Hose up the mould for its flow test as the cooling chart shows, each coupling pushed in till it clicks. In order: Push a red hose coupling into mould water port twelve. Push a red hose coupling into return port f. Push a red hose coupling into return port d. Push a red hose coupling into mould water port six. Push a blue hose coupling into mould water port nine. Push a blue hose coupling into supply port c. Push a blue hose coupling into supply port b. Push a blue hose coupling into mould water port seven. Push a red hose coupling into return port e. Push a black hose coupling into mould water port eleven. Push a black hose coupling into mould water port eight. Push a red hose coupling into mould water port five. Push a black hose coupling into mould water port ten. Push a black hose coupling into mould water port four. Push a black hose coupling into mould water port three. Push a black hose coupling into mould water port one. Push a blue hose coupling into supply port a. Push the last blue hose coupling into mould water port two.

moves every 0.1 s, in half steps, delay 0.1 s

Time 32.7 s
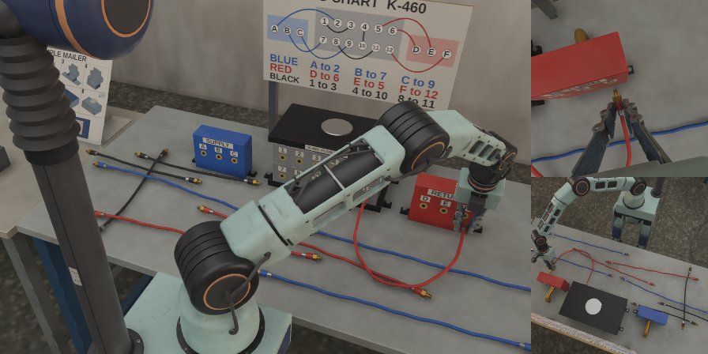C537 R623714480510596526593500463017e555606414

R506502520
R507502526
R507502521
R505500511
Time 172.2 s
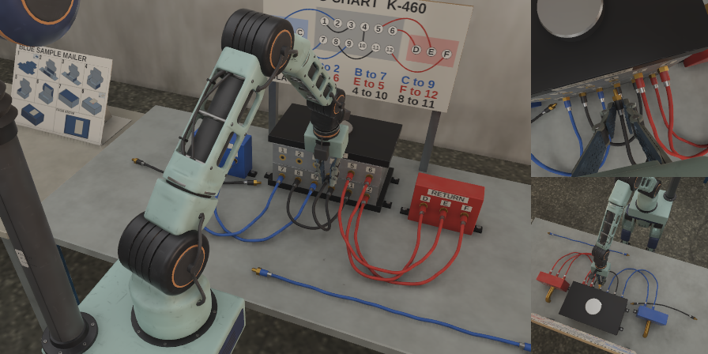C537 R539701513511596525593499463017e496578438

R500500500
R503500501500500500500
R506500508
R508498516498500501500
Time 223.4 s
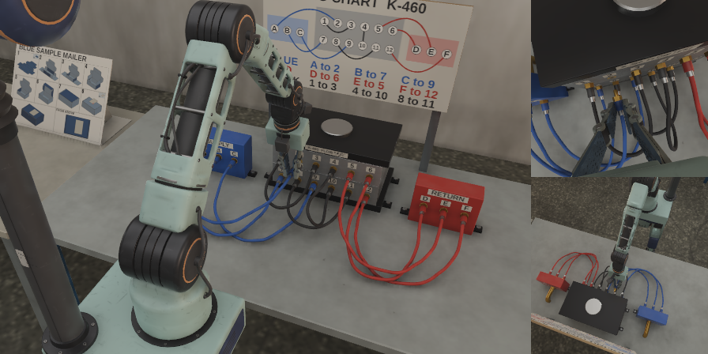C537 R516701521510596526593500463015e481576444

hold
hold
hold
hold
R504500512496500502500
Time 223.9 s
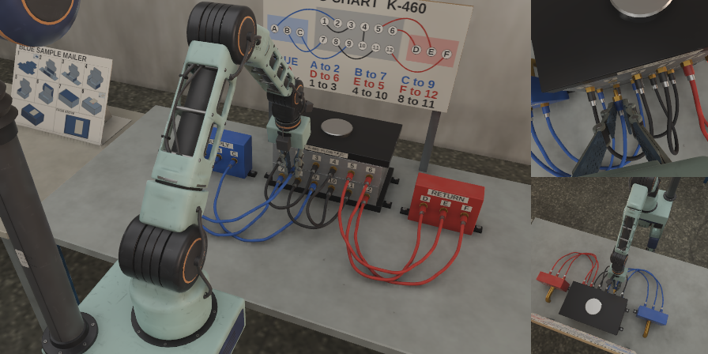C537 R516701522511596526593500463015e481576444

R510500524495500503500
R512500528
R509498522
R505496513
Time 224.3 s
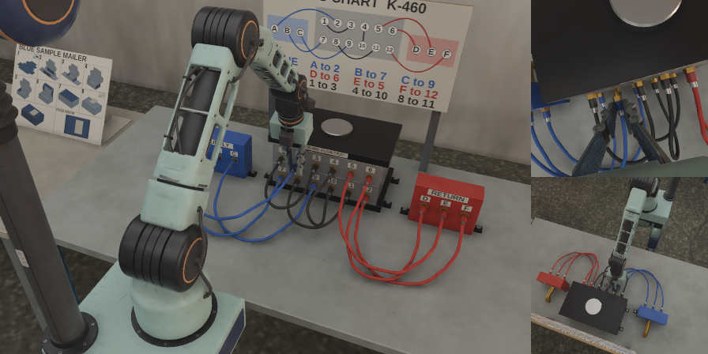C537 R518701526509597523593500463015e483579447

hold
hold
R507498514
R511498526
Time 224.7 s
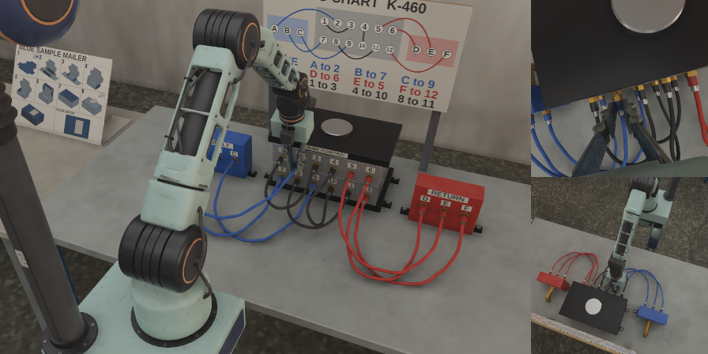C537 R518701527509597523593500463015e483580448

R512498532
R512498532
R514500531
R511498526
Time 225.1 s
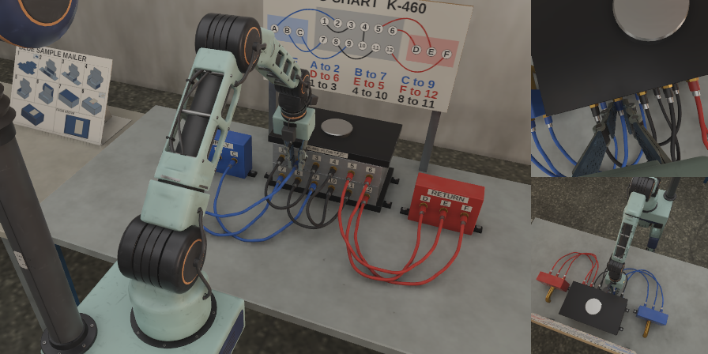C537 R519701529508597521593500463016e484583451

R509498518
R507500510
R505500504
R503500501505500497500
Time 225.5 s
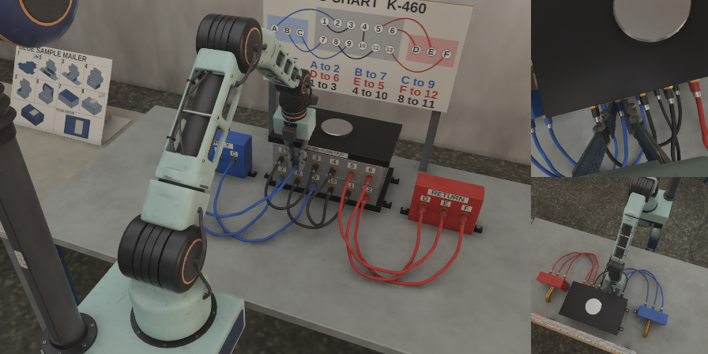C537 R519701529509597522593500463015e484582450

hold
hold
R503500501502500499515
hold
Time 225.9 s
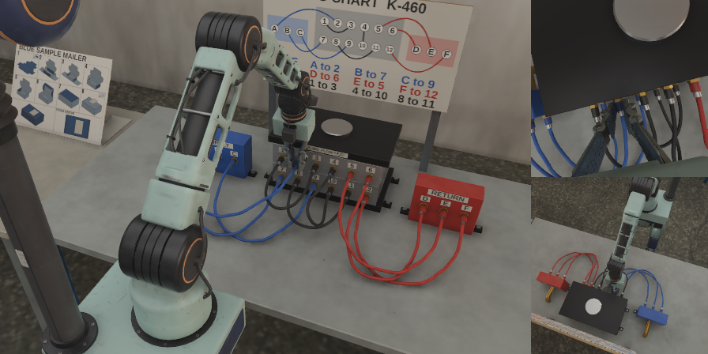C537 R519701529509597523593500463015e484581449

hold
hold
R499496498
R498478492
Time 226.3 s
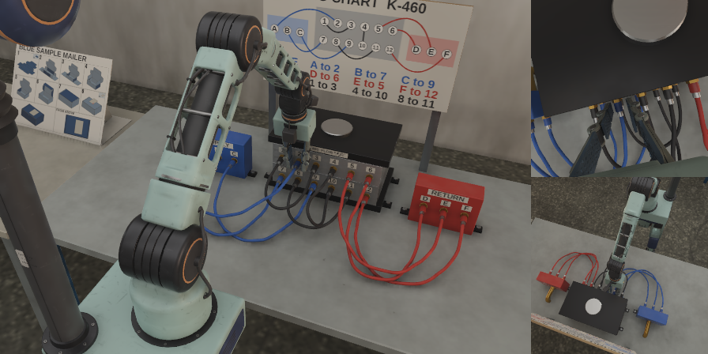C537 R519701529509597524593500463031e484581449

R495454482
R493428468
R492414454500500500540
R496416439505500497540
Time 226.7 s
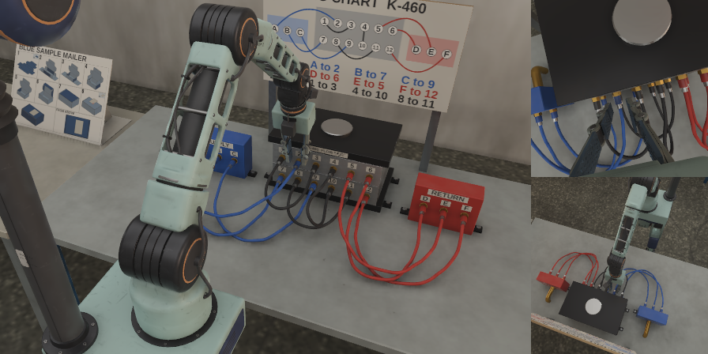C537 R518689524510597524593500463031e480572440

R497424428513500495540
R495442428529500490539
R493458438539500484500
R490470449539500484500
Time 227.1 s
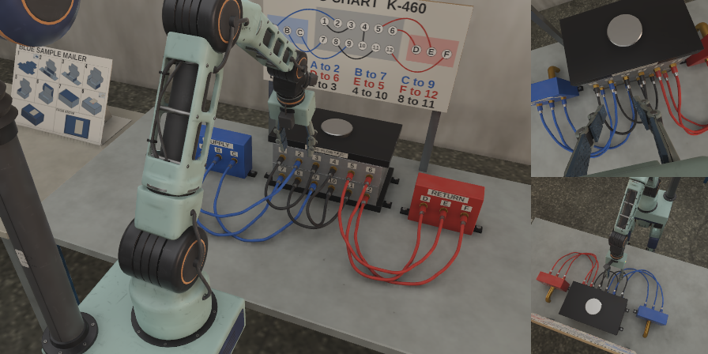C537 R517675510516590540593500463074e474558416

R491476460532500488500
R495486473521500494500
R500492482513500495500
R503494489509500495500
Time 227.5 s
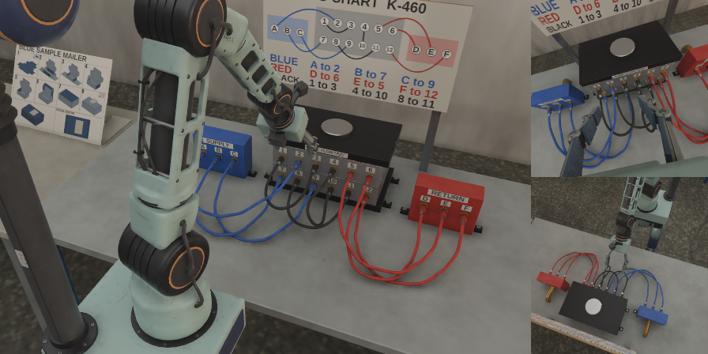C537 R516670502523578558593500463080e474554403

R502496495
hold
hold
hold
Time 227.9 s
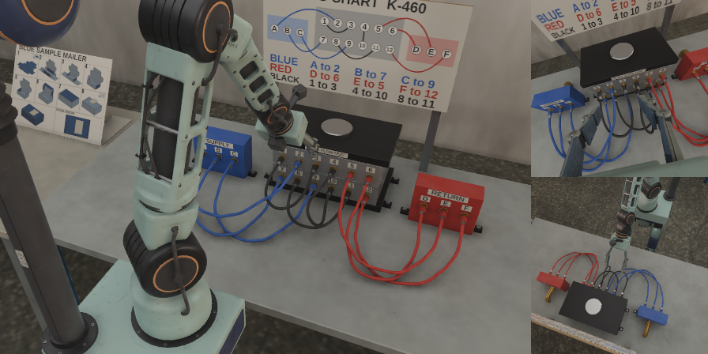C537 R516669501524576561593500463080e475554401

hold
hold
R500500500
hold
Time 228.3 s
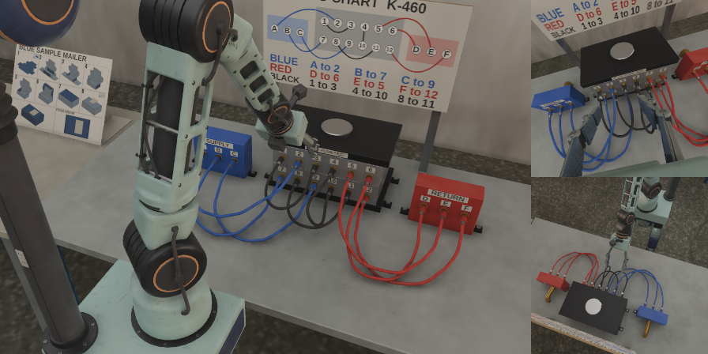C537 R516670501524576561593500463080e475554401

hold
hold
hold
hold
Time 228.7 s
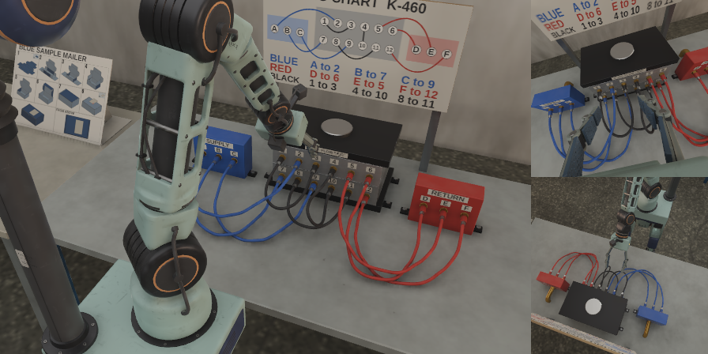C537 R516669501524576561593500463080e475554401

done
